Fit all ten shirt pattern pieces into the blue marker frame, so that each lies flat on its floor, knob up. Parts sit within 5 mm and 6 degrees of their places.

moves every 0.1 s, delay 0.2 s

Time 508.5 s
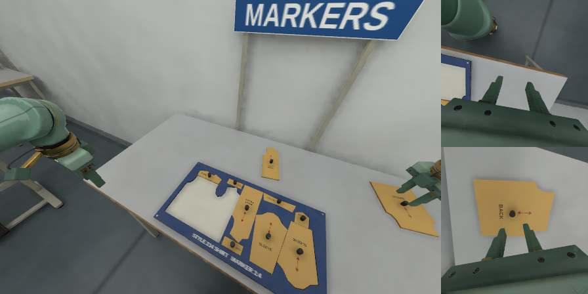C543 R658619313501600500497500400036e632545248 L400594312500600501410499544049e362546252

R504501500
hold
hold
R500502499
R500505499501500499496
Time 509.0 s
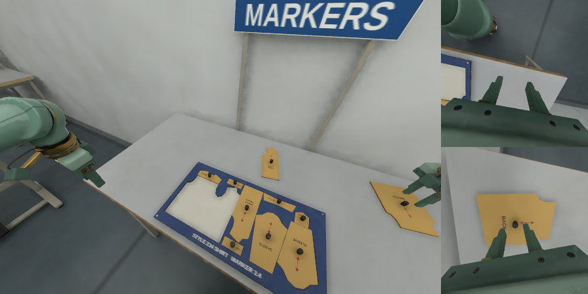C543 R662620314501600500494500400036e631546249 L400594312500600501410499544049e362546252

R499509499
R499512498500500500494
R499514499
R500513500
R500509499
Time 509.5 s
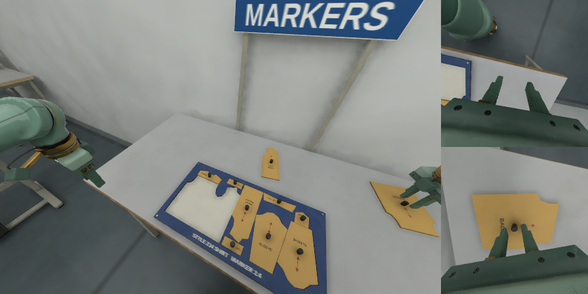C543 R662626313501600500494500400028e631547250 L400594312500600501410499544049e362546252

R499506500
hold
R500500500500500500497
R501500499500500500472
hold
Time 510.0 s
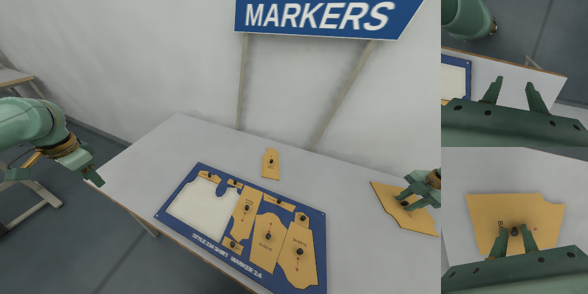C543 R662629313501600500494500400025e631549251 L400594312500600501410499544049e362546252

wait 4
R500498499
R500495500
R500487500
R500480500
R499477500
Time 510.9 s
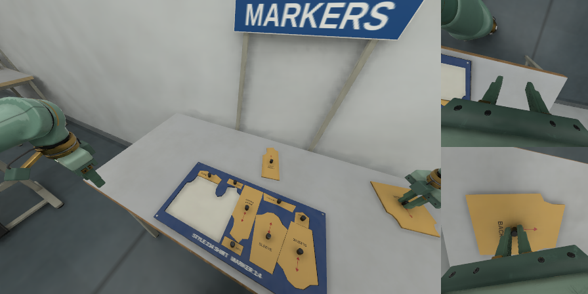C543 R662627313501600500494500400013e631548250 L400594312500600501410499544049e362546252

R496477500500499500500
R491483501500497500500
R487491502500495500500
R480496502500491500500
R473498502500488500500
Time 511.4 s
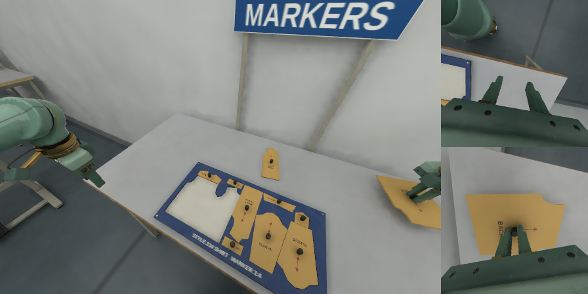C543 R660617313502600500496500400013e632545247 L400594312500600501410499544049e362546252

R467499502500486501500
R463500503500484501500
R462500504500484500500
R463499504500484500500
R462499503500484501500
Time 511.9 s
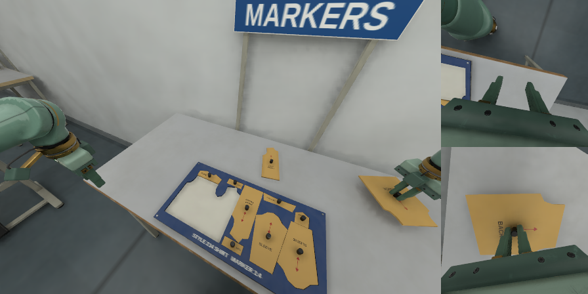C543 R642617315502600501523500403013e633544243 L400594312500600501410499544049e362546252

R462499502500484501500
R462499502500484501500
R463499502500484500500e498499509
R463500502499484500500e498497509
R463500502500484500500
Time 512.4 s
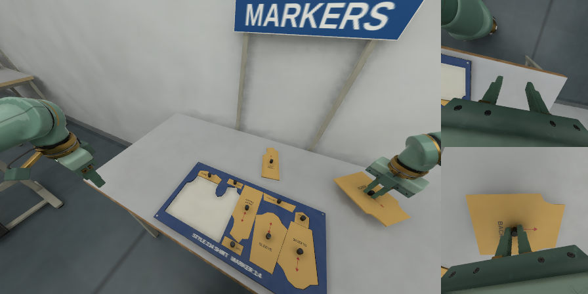C543 R620617316501600501551500414013e633544246 L400594312500600501410499544049e362546252

R463500502500484501500
R464499502500484501500
R464499502500484500500
R464499503500484500500
R463499503500484500500
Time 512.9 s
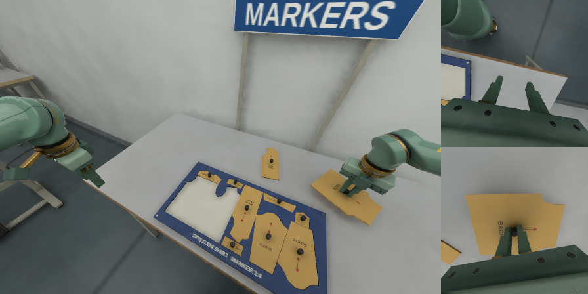C543 R600617317501600501575500434013e630544253 L400593312500600501410499544049e362546252

R463498502500484500500
R463498500500484500500
R463499500500484501500
R464500501500484501500
R465499501500484500500
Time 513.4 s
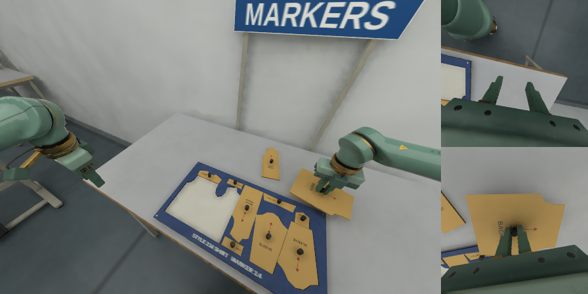C543 R579616317501600502592500461013e625545264 L400593312500600501410499544049e362546252

R465499499500484500500
R464499498500484500500e484498522
R464499499500484500500
R465498500500484500500
R464498500500484501500
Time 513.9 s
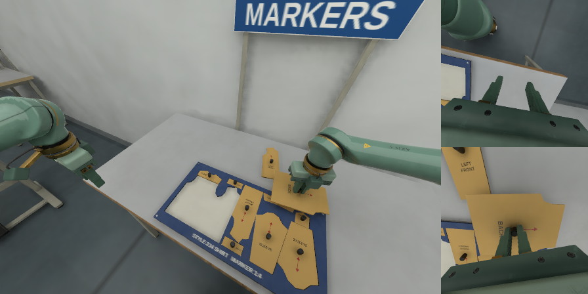C543 R559617317501600502600499491013e616546276 L400594312500600501410499544049e362546252

R463499500500484501500
R464499499500484500500
R464499499500484500500
R464500499500484500500
R465500500500484500500
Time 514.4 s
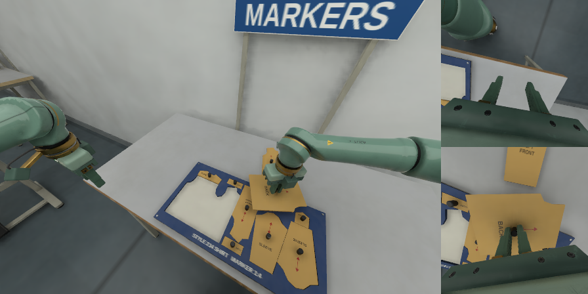C543 R541617316500600501598499520013e606547286 L400594312500600501410499544049e363546252

R465499501500484501500
R465498501500484501500
R465498500500484500500
R465498499500484500500
R465498499501484501500
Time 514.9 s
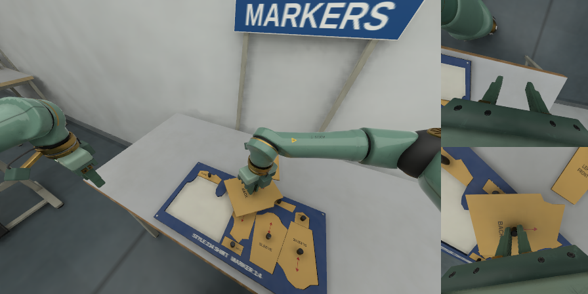C543 R520617316500600501585500552013e586546298 L400594312500600501410499544049e363546252

R466498499501484501500
R467499498500484500500
R467499498500484500500
R466500499500484500500
R465500499500484501500
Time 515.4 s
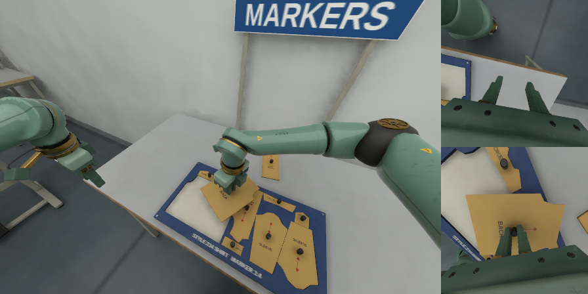C543 R503616315500600501567500574013e572546302 L400594312500600501410499544049e363546252

R466500498500484501500
R467500498501485501500
R470499498501486500500
R473499498500487500500
R479499498500490501500
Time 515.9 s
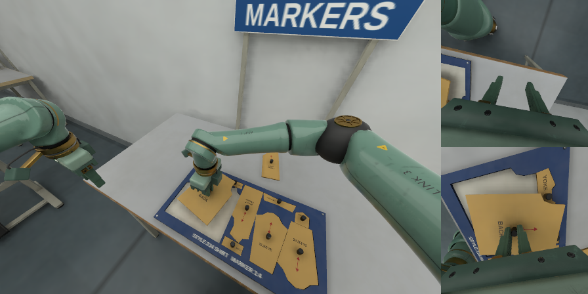C543 R484617315499600500542500591013e554545304 L400594312500600501410499544049e363546252

R485501498501493501500
R492504499500496500500
R497507500
R499510499
R500511500
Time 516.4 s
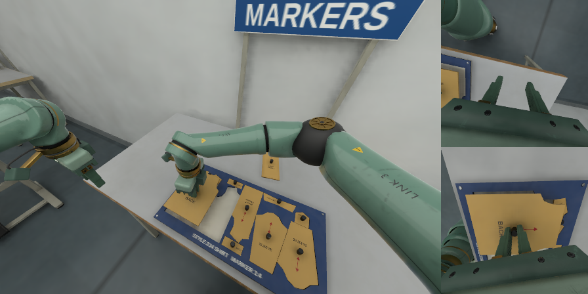C543 R474619314499600500526500597013e543546302 L400594312500600501410499544049e363546252

R500509500
R500507500
R500504500
R500502499
hold
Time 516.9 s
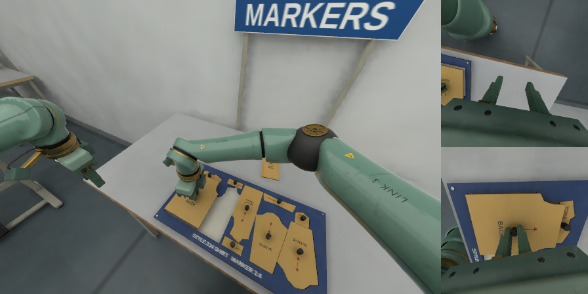C543 R474624314499600500526500597013e542549302 L400594312500600501410499544049e363546252

hold
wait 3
R501498500
hold
R501499499
hold
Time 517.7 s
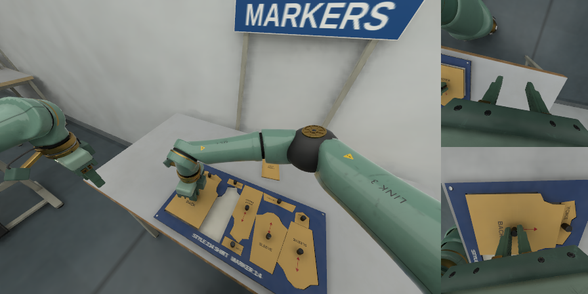C543 R474624314499600500526500597013e542550302 L400594312500600501410499544049e363546252

hold
R499500499
R498501499501499501500
R498501499
R498501498
hold
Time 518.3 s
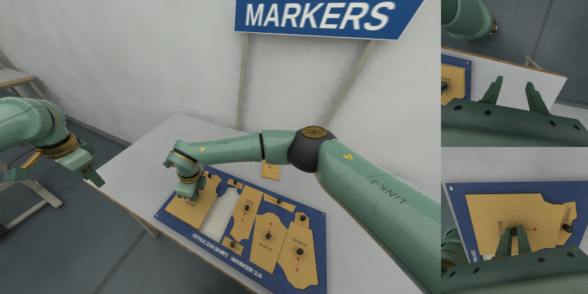C543 R474625314499600501525500597013e542550302 L400594312500600501410499544049e363546252

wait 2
R501499500
hold
R501500500
R500501499
R500502499
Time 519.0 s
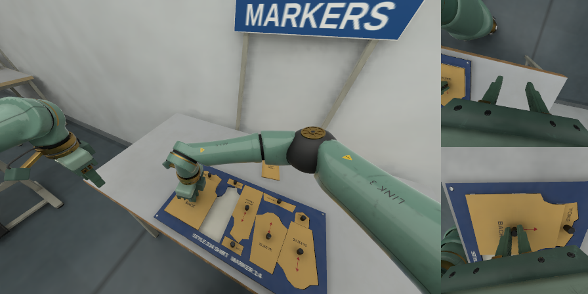C543 R473625313498600501525500597013e542550302 L400594312500600501410499544049e363546252

R500502499
R500502499
hold
hold
hold
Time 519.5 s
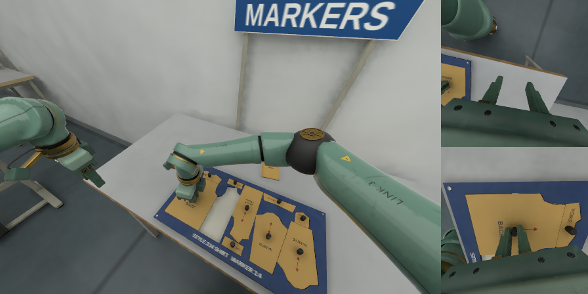C543 R473627313499600501525500597013e541551301 L400594312500600501410499544049e363546252

hold
R500499500
R499499501
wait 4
R500500500500500500514
R500500500500500500511
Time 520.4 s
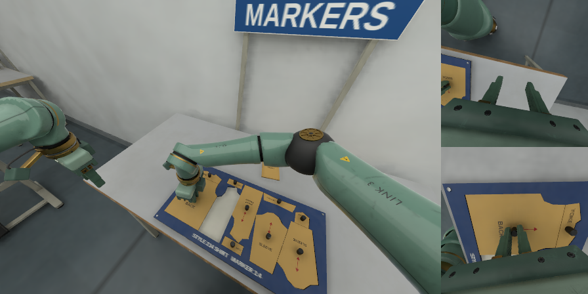C543 R473627313499600501525500597013e541551301 L400594312500600501410499544049e363546252

hold
hold
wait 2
R500498499
R500495499
R500490500
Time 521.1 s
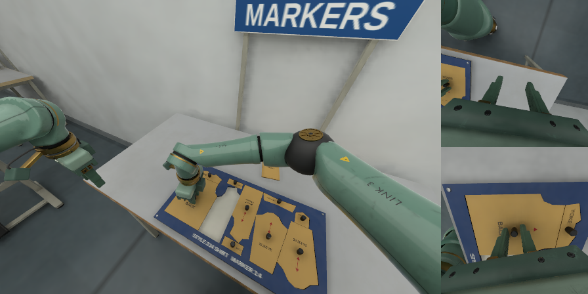C543 R473627314499600501525500597024e541551301 L400594312500600501410499544049e363546252

R501486500
R502483501
R503483501
R506488503
R511494506
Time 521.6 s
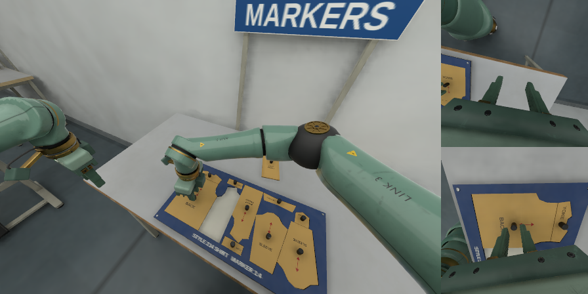C543 R474619314499600501525500597024e543546302 L400594312500600501410499544049e363546252

R519498510
R526499514499500500503
R531498517
R535498519
R538499520
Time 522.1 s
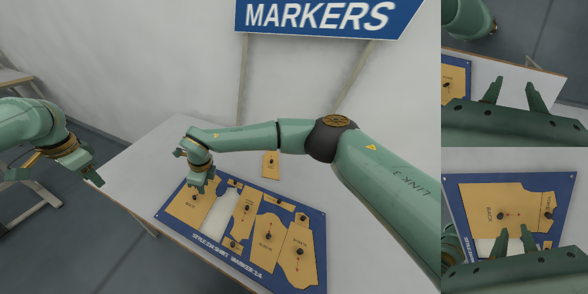C543 R485617320498600500525501597027e553544304 L400594312500600501410499544049e363546252

R538500520500499499500
R538500521
R538500521500500500503
R538499520
R539499520
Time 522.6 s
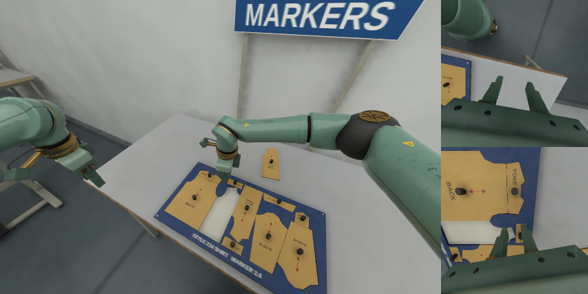C543 R504617331499600500524500597029e565543303 L400594312500600501410499544049e363546252

R539499520
R538500520500500499503
R537500520
R537500520
R537500520
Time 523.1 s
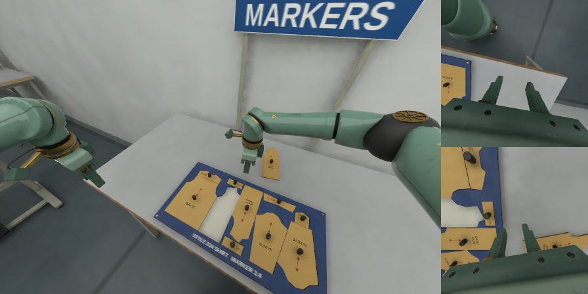C543 R527617344499600500524501597033e580541301 L400594312500600501410499544049e363546252

R537501520
R536502519
R534503518501500500503
R528503516
R522503512
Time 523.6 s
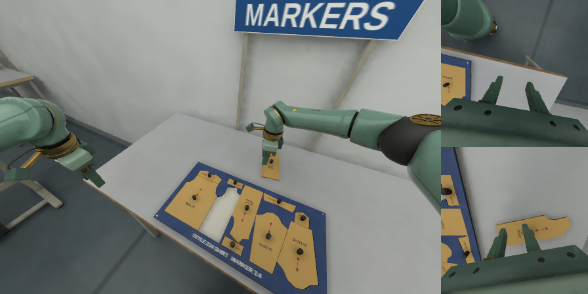C543 R547619355499600500524500597036e585542299 L400594312500600501410499544049e363546252

R515503508
R509502505
R504501502
R501501501
hold
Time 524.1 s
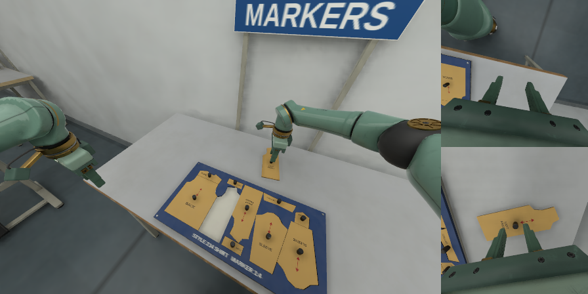C543 R555620359499600500524500597036e585544299 L400594312500600501410499544049e363546252

hold
R500499499
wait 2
R501502500
R501505499500500500496
R502508499
